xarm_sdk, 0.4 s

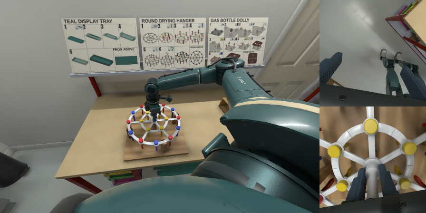R 450 -279 952, 0 0 -100, -94 34 0, 24. L 405 399 1162, 0 0 -100, 0 -100 0, 110. Base. Head -37 42. Camera 95 -50 1413, 59 -45 -66, -61 -79 0
right.set_servo_cartesian([450.2, -279.5, 952.4, 179.9, 0.0, -110.2])
right.set_gripper_position(187)
left.set_servo_cartesian([405.2, 398.6, 1161.7, 180.0, 0.0, 0.1])
left.set_gripper_position(850)
base.move(0.0, 0.0, 0.0)
head.move(-37.4, 41.7)

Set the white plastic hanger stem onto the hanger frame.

right.set_servo_cartesian([450.7, -282.2, 950.4, 179.8, -0.5, -110.7])
right.set_gripper_position(287)
left.set_servo_cartesian([405.8, 398.1, 1161.8, 180.0, 0.0, 0.1])
base.move(0.0, -0.1, 0.0)
